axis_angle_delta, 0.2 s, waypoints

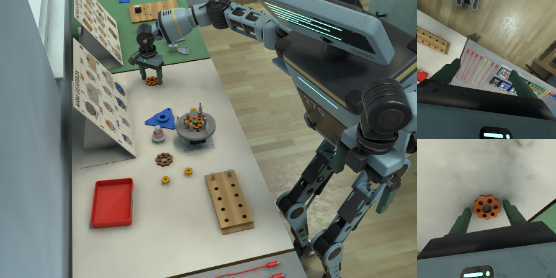R 395 -724 835, 0 0 -100, 53 -85 0, 72. L 366 361 1221, 0 0 -100, 0 100 0, 110. Base. Camera 885 712 1894, -33 -64 -69, -87 49 -4

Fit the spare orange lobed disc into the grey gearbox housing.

right position: 0.0 0.0 0.0; gripper: 3.2
left position: 0.0 0.0 0.0
base: 0.0 0.0 0.0
